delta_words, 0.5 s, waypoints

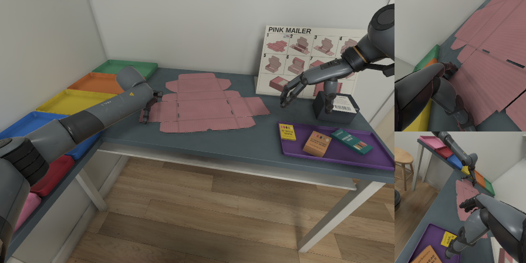R 314 301 457, 0 100 0, -94 0 35, 96, tips 17 -13 122, 29 106 123, 6 107 125, -18 107 121. L -204 461 653, -9 100 2, -3 2 -100, 96, tips 18 31 111, 31 -123 112, 6 -124 113, -19 -117 115. Base. Head 9 41. Camera 1243, 0 66 75, 100 0 0

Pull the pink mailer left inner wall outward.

R down 1 away 1 tipaway 0t500500500i500500500m500500500r500500500 L left 10 down 4 near 18 cw 1t499500500i500504502m500501500r500500500 B500500500 E500500
